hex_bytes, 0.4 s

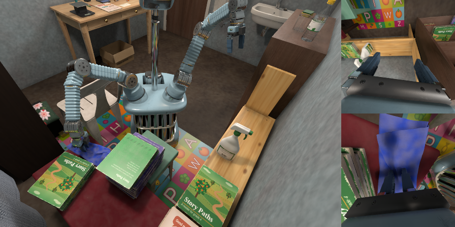R -467 999 588, 0 100 0, 16 0 99, 22. L 410 466 967, 21 94 -27, 79 0 61, 94. Camera 1476, 5 73 68, 100 -7 0

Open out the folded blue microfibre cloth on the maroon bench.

7F77F9800800800800D65800800800800800800000
